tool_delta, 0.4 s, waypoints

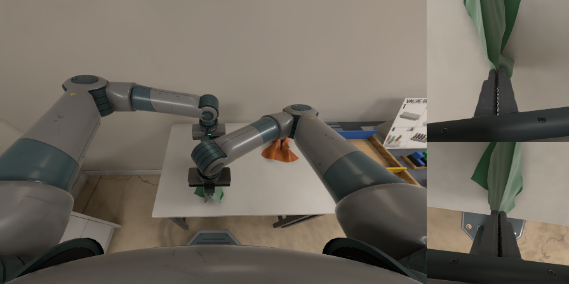R -13 565 188, 0 100 0, 100 0 2, 3. L -18 563 378, 0 100 0, -100 0 -2, 3. Base. Head 0 52. Camera 716, 0 79 61, 100 0 0

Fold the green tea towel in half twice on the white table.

R500499496500499500497 L500500498500500500503 B500500500 E504500
